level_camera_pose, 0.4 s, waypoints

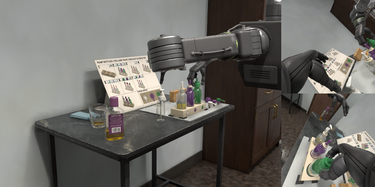R 286 250 1459, 3 100 1, -94 3 -35, 43, tips 13 11 105, 19 67 105, 5 67 105, -9 34 56, -18 33 50. L 84 176 1283, -7 77 64, 9 64 -76, 80, tips 13 7 104, 18 -86 105, 3 -85 106, -11 -86 103, -24 -86 87. Base. Camera 397, 0 20 98, 100 1 0
R571563615503600501406503465043t500500500i500500500m500500500r500500500l500500500 L521544571493577564509564424080t500500500i500500500m500500500r500500500l500500500 B500500500

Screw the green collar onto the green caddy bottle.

R571562615501600499419501558043 Lt501500500
